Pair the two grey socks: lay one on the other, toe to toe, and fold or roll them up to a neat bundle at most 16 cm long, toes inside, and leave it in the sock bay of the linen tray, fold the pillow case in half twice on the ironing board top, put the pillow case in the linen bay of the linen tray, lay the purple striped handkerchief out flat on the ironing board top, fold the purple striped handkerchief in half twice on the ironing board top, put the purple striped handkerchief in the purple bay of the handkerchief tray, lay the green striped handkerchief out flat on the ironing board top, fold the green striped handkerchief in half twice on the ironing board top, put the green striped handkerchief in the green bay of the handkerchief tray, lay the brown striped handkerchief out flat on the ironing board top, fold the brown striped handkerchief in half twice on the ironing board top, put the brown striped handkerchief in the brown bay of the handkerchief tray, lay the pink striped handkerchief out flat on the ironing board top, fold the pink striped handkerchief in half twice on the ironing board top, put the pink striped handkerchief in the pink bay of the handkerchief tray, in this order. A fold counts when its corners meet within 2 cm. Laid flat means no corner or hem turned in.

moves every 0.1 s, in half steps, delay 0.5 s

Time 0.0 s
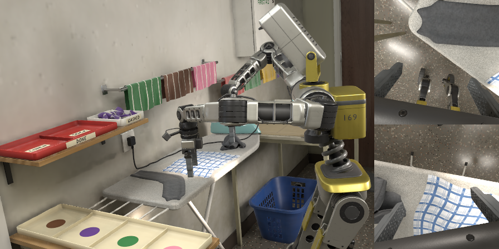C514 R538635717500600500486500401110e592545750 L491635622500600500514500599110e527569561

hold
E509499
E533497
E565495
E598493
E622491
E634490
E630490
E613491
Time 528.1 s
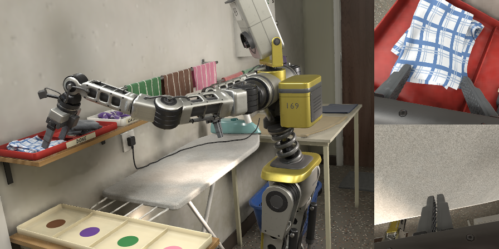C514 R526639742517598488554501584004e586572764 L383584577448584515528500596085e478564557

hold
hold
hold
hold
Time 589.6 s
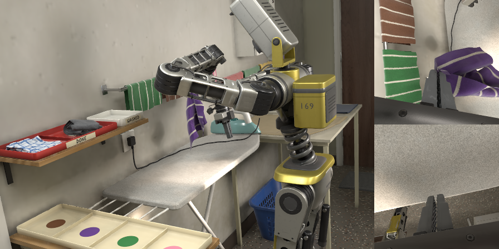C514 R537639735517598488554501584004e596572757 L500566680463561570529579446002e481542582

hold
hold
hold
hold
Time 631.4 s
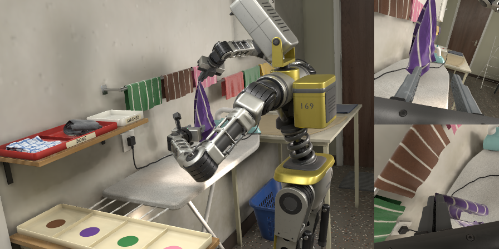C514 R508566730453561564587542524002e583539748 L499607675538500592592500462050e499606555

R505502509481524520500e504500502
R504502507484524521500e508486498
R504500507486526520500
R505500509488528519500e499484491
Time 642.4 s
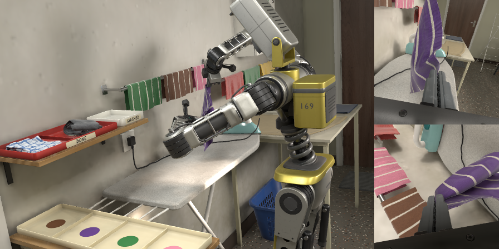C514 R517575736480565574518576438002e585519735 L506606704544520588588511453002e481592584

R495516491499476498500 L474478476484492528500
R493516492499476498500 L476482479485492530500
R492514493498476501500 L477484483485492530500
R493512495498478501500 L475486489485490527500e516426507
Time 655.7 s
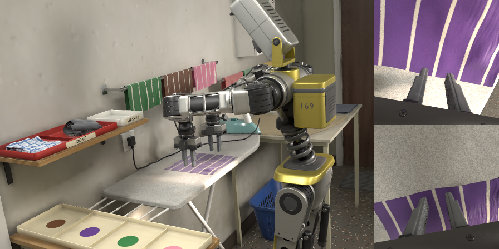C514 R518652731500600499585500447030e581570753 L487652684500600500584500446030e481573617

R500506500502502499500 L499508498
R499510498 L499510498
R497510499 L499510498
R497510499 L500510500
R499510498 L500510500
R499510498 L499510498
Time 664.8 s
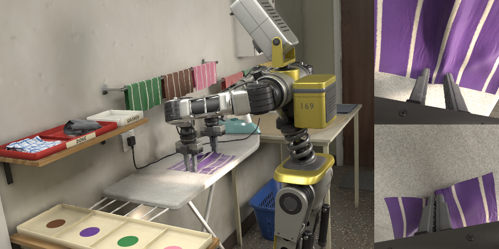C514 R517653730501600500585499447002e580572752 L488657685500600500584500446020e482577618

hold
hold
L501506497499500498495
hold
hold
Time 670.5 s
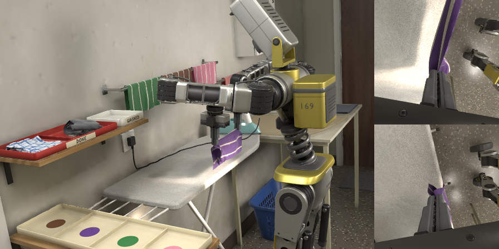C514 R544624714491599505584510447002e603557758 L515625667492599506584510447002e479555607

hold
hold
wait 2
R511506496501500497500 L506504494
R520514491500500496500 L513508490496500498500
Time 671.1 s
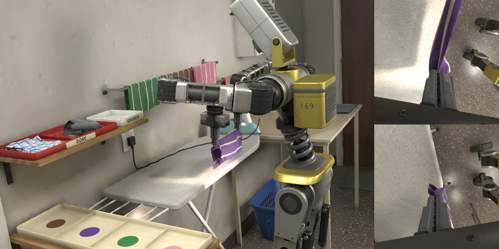C514 R544624714491599505584510447002e603557758 L515625667492599506584510447002e479555607

R520526491498500492500 L515518489494500494500
R513534495495500487500 L508528493491500492500
R496532505494500485500 L490528503490500487500
R477524516493500488500 L474522515490500487500
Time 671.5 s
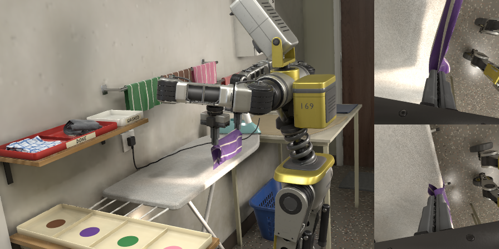C514 R545624713491600505584510447002e603558758 L516625667492599506584510447002e479556607

R468516521493500488500 L465516520491500489500
R466510524492500486500 L462512522491500489500
R465512527493500488500 L462512522493500488500
R466516524494500490500 L461516520494500490500
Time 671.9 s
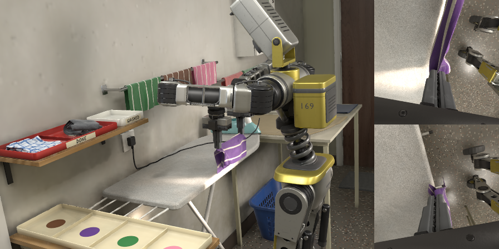C514 R547630712499600501584501447002e600560758 L517630666499600500585501447002e479559608

R467524523494500490500e467506491 L463522519493500492500
R470530524497500490500 L464528518493500492500e504518519
R469532522498500492500 L468530516493500492500
R470536520496500493500 L468532516494500494500
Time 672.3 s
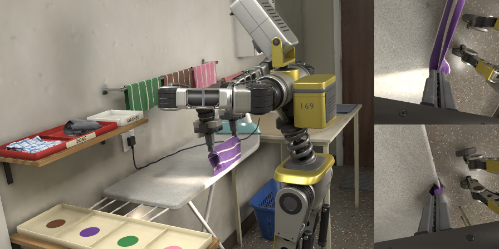C514 R539633717508600495584490447002e594562757 L509633671508600495584490447002e479563609

R474538519496500493500 L471536517494500494500
R475536521499500494500 L471536517497500495500
R475538521500500496500 L473538513498500497500
R473540520498500497500 L472540511496500498500
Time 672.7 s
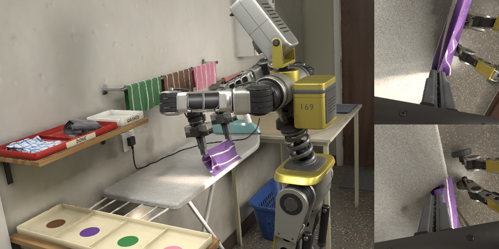C514 R532639721515598491583483447002e587564755 L502638676514598490583483448002e480568612

R471538521497500495500 L470538515495500496500
R473536520499500494500 L468536516495500496500
R478528517500500496500 L474528515496500498500
R484516512498500497500 L481518511499500498500
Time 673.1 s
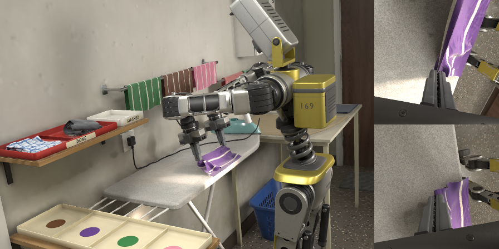C514 R526647725519597488582477448002e580569752 L496646679519597488582477448002e481574617

R492508507 L490508506499500498500
hold
hold
hold
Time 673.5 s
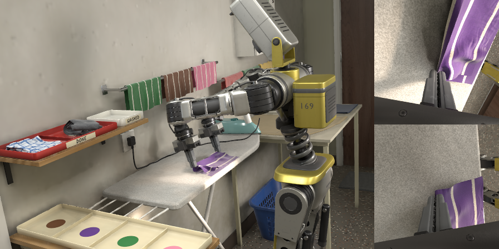C514 R520654729523596486581473448002e573575748 L490654683522596485582473449002e485579623

R494498506502500499516 L493498504500500500516
R489492509503500501528 L488494507501500502528
R488484511505500504500 L485484506503500505500
R490476510505500509500 L483476507505502509500
R493470508507500512500 L486472504507502512500e488468486
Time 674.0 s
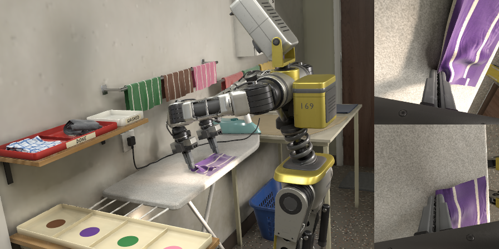C514 R519655729524596485581472449002e572576747 L489655684523596485581472449002e486580624

R497468506509500516500e526472517 L490470499509500516500
R505468504510500517500 L496468493512500516500
R512472505512500516500 L501470490512500516500
R519478501511500515500 L507476484508500514500
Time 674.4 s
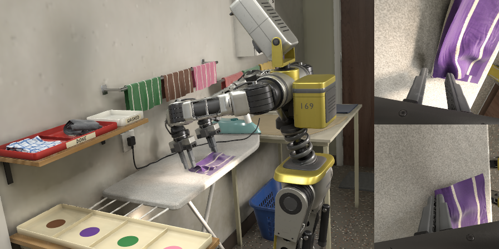C514 R517652732522597488582475448002e572574748 L487652685520597486582475448030e485578624

R518478499508500514500 L509478483507500512500
R516484500505500509500 L506482487507500508500
R512490500503500505500 L504488491505500504500
L502494496502500503500
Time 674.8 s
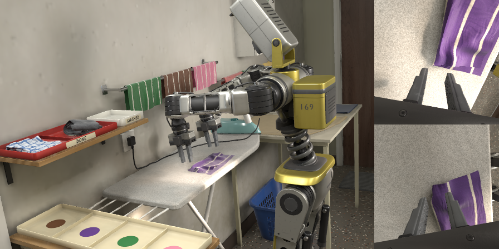C514 R517645733510599495584489447030e579568752 L485646685509599494584489446030e481570618

hold
R500500500
hold
R502500499500498500503 L502500499500498500503
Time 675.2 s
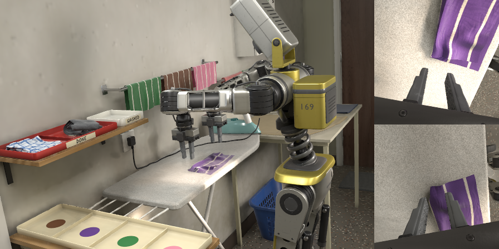C514 R521641733501600500584499446030e586565754 L487641681501600499584499446030e480566612

R503500498500490500500 L506500499502492499500
R505500497497484499494 L510500497503484501493
R506500494497476499500 L513500495503476501500
R509500492496468500500 L515500494504470500495
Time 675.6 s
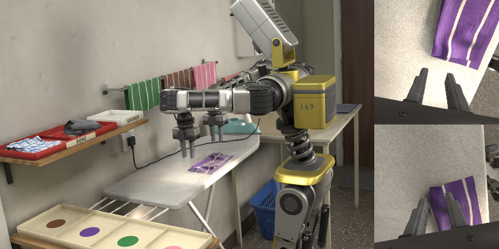C514 R521641733500600501584500446030e586565755 L487641681499600500584500446030e480566612

R510500494495466499500 L516500495507466500500
R510500494495466499495 L516500495505466501500
R509500492495466499500e503496501 L517502497505466501500
R509500492495466499497 L517502497505466501495
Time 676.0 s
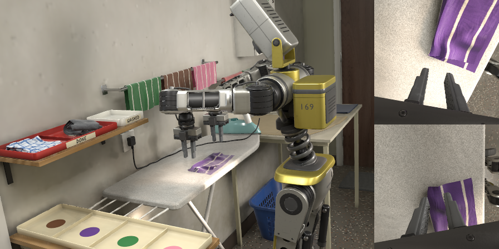C514 R522641732501600500590499457025e587565755 L489641680499600501590501456026e479566611

R509498492495466499500 L517500497505466501500
R511500491495468499497 L517500497505466501497
R510500490496468498500 L517500497507468500500
R508500491496466498500 L518502494506468499497
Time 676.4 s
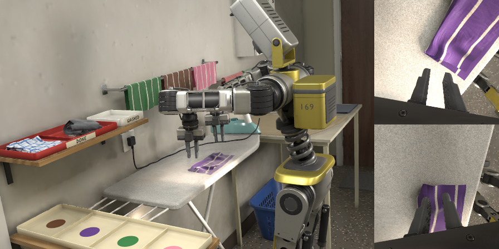C514 R524641731502600496598497482020e589566755 L492641680497600506598504481023e479566609

R508500491495466499500 L519502496504466500500
R510500494495468499495 L518502499505466501500
R510502494496468500500e500496500 L516502500505468501500
R511504491496466500500 L513502499505468501497
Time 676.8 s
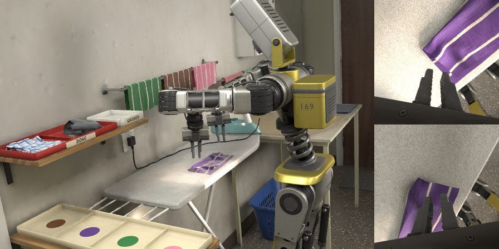C514 R527641729505600493600496508014e589566756 L496641679494599509600505507015e478566608

R510506490495466499500 L514506496505466501500
R511510491495468499500 L516508495505466501500
R511512491495466499500 L517512497505466501500
R511514491495466499503 L516516500505466501500
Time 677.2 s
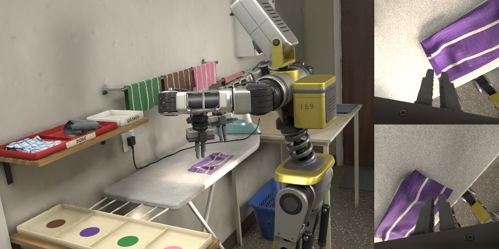C514 R529641727508599491594495533009e589566756 L500641678491599512594505533012e478567608

R510518490495468499503 L516520500505466501500e503512512
R510520490495466499488e491506496 L515522498507466500493
R509520488495466499500 L515522498507466500500
R509520488497468499500 L514522496505468501500
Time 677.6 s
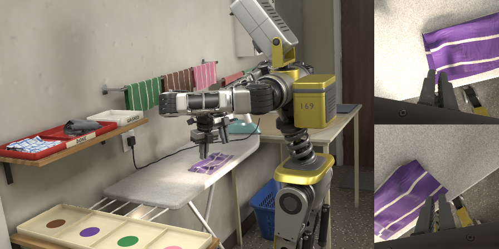C514 R531643725511599489582497557009e589567756 L503643678486598513583504556007e479569609

R508522493497476499500 L512518497503476501500
R502514496497484499500 L509510499503484501500
R502506499497490499500 L504506500502492499500
R500502500
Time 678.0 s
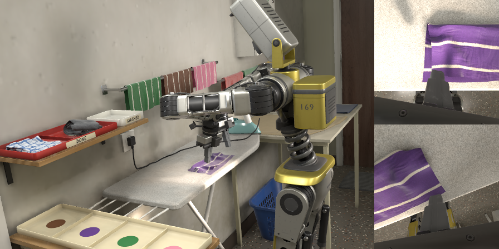C514 R533647723515598489565499576000e587569755 L507648678482597514565501576000e480572612

L500500500500500500500
hold
L498500501
R500502500 L497502502
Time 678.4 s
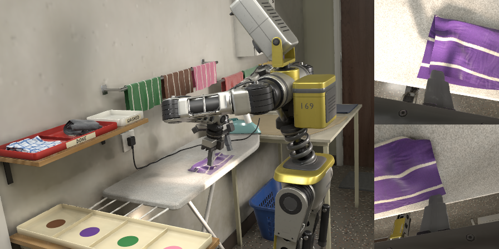C514 R534650721518598489553500585000e586571755 L509651677480597513554500584000e480575614

R500506500501502502500 L493506504
R500508500 L493508504
R501506502 L493508504501498502500
R501506502 L494506506
R500508500 L492506507
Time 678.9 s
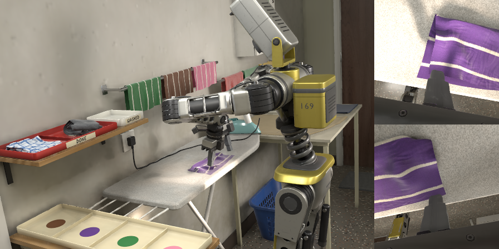C514 R534651721518598489553500585000e586571755 L508651677480597513554500584000e480575614

R500508500 L491508505
R500508500 L493508504
R500510500500502500500 L497508502
R500512500 L500510500
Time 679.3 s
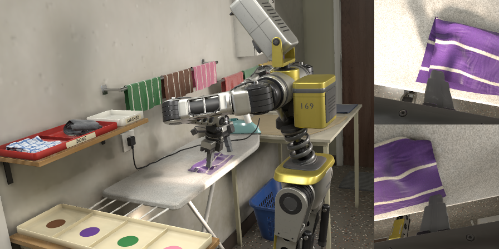C514 R534652722517598489554500584000e587572755 L507652678479597513553500585000e481576614

R499512498 L502510499
R501510497 L502510499
R502508499 L501508502
R501508502 L501508502
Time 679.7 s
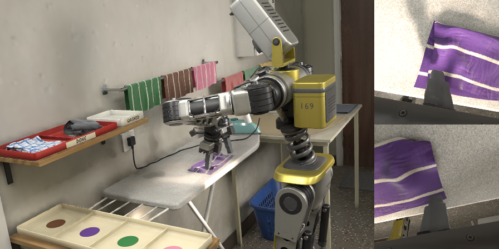C514 R534654722517598489554500584000e586573754 L505654679479597513553500585000e481577614

R501508502 L501508502
R500506500 L500506500
R500498500 L500498500
hold
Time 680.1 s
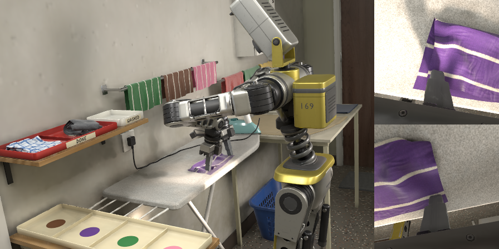C514 R534656721517598489554500584000e586574754 L506656679479597513553500585000e481578615

hold
hold
hold
hold
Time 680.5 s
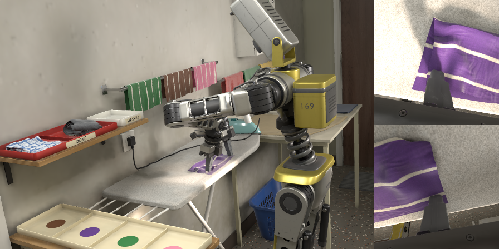C514 R534657721517598489554500584000e586574754 L506657679479597513553500585000e481579615

R500498500 L500498500
hold
R500500500 L500500500
R500504500 L498502501
L498504501
R502502499
R500504500 L499502498
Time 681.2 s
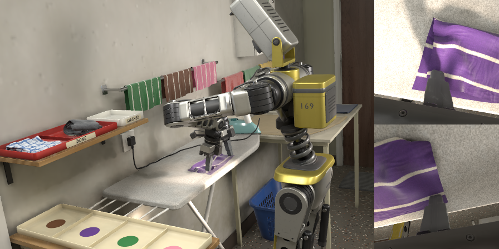C514 R534656721517598489554500584000e586574754 L506656680479597513553500585000e481578615

R497504499 L499502494
R495502499 L498504492
R492502498 L497504490
R492504498 L497504490
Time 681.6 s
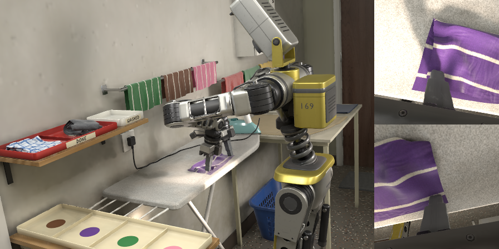C514 R534657721517598489554500584000e586575754 L506657680479597513553500585000e481579615

R492504498 L497504490
R492502498 L496504489
R490502499 L496504489
R490504499 L496504489
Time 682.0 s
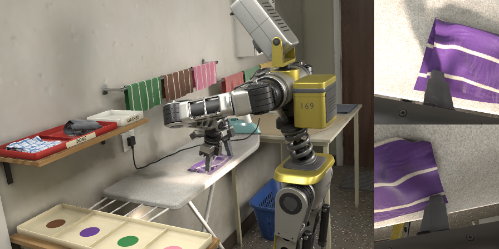C514 R534657721517598489554500584000e585575754 L505657679479597514553500584000e481579613

R492504498 L497504490
R493502500 L498504492
hold
hold
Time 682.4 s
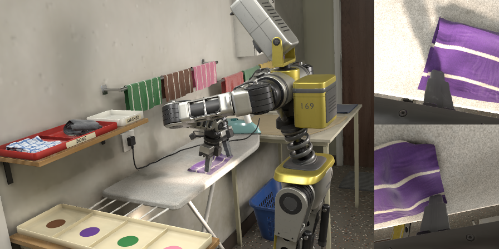C514 R533657721517598489554500584000e584575753 L505657677479597514553499585000e480579611

hold
hold
R497488499500498500500 L499488498497500499500
R496474500500498500514 L500474500497500499514
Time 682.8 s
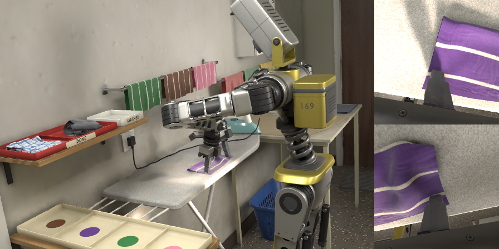C514 R531657721517598489554500584000e583575753 L504657675479597514553499584000e480578610

R481466506500502500509 L506470506498504501509
R466466513500506500507 L517476509498506501507
R449470515500506500500 L523484517500506500500
R442478515500504500509 L528488521500506500509
R445484504500504500500 L532492528500506500500
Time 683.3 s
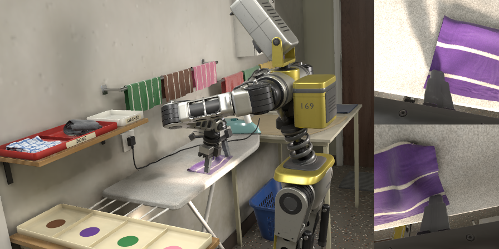C514 R531655721517598489554500584000e583574753 L504655675480597513553500585000e480577610

R450490489500506500506 L533496534500504500506
R456496472e457498474 L537502541500502500500e522502550
R461502456500502500505 L539506547500502500505
R464508449 L532508548
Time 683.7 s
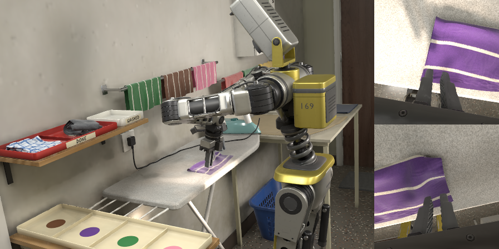C514 R522648724517598489557500582023e577572750 L508650678480597513557501582023e481576614

R469514451 L529510546
R475514461 L521508536
R484512472 L512506525
R492506486 L507504512
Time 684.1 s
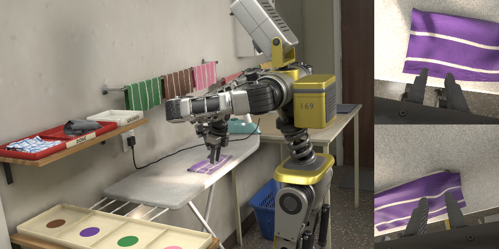C514 R511646720517598488559500581034e568572745 L516650686480597513559501581034e485577625

R498502497500500500505 L502502503502500499505
L500500500
R500500500500500500497 L500500500500500500497
hold
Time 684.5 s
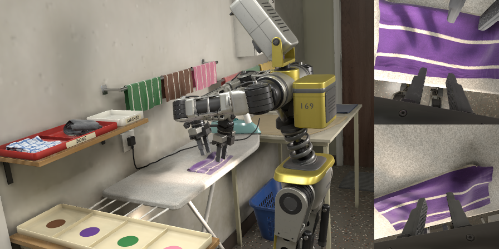C514 R505649710517598488559500581034e561575739 L522651695480597513559501580034e490579633

hold
hold
R500502500500498500500 L499502498500498500500
R499508503500496500500 L497504499500494500500
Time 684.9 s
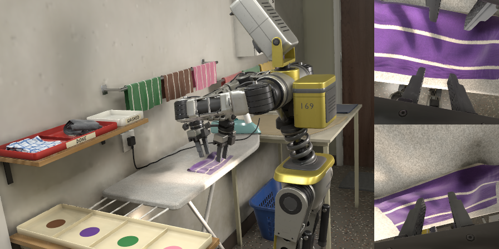C514 R505649709517598488559500580036e561576738 L522652696480597514559501580039e491579633

R499512503500494500500 L498508501500492500500
R498512501500492500500 L499508503502490499500
R500512500498494501500 L498508501502490499500
R500512500499494503500e499498498 L496506500500492500500
R499512503501496502500 L498506501500494500500
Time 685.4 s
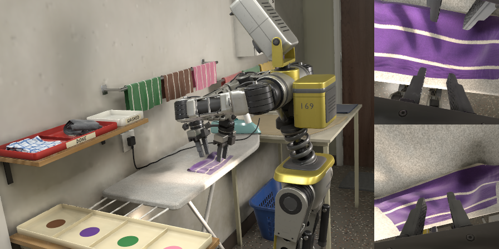C514 R505650709517598488559500581036e561576738 L522652696480597513558501581036e491580633

R500510500 L500508500
R502512499 L500508500
R500512500 L500506500
R500512500 L500506500
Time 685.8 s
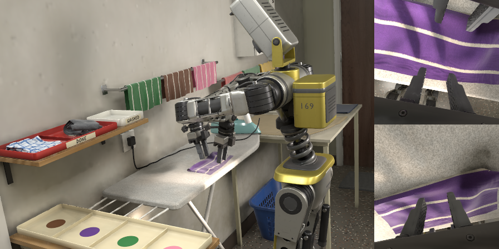C514 R505652709517598488555500584036e560577738 L522654696480597513552500585036e491581633

R500510500 L499506498
R500508500 L499506498
R499506498 L500506500e502496503
R499506498 L498506501
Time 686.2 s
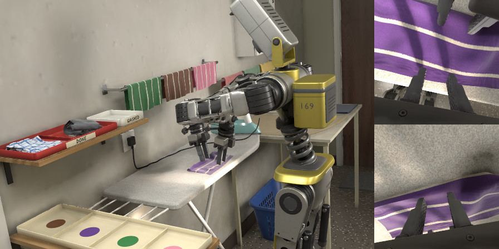C514 R505655709517598489553500585036e560578737 L521655696480597512551500586036e492582633

R500506500 L498506501
R500498500 L500498500
hold
hold
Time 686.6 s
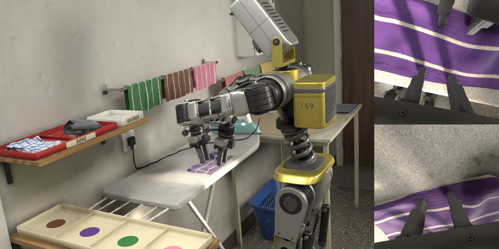C514 R505657709517598489553500584036e560579737 L521657696480597512551500586036e492582633

hold
hold
hold
R500486500499500498500 L500494500
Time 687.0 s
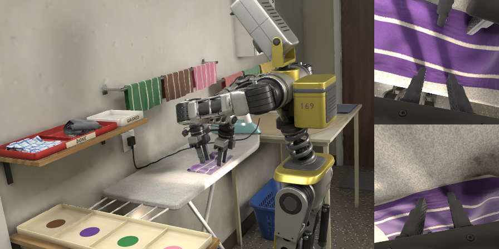C514 R505657709517598489553500585036e560579737 L521657696480597512551500586036e492582633

R500476500 L501492502501500502500
R498482504 L503496501
R495496507 L504500500
R496512505 L504504500
R500520500 L502506499
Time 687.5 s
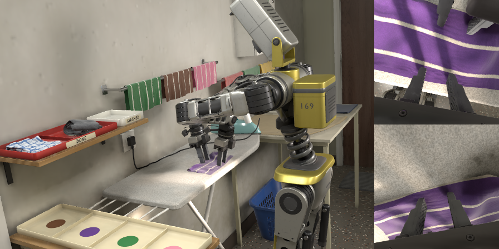C514 R505656709517598489553500584036e560578737 L521656696480597512551500586036e492582634

R500514500 L500504500
R500506500
hold
hold
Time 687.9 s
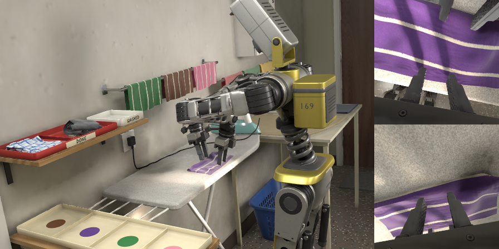C514 R504654710518598489553500585036e559578737 L522656696479597513551500586036e492582634

hold
R500502500 L500502500
R500504500 L500504500
R502506499 L498506501
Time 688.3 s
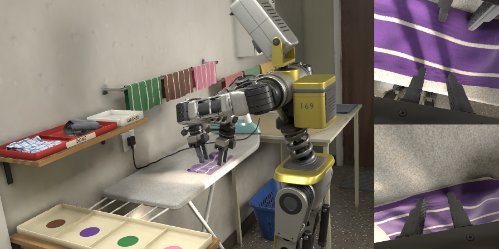C514 R504656710517598489553500585036e559579736 L522656696479597513551500586036e492582634

R502506499 L498506501
R502506499 L498506501
R502508499500500500494 L498506501500500500494
hold
R503506501
hold
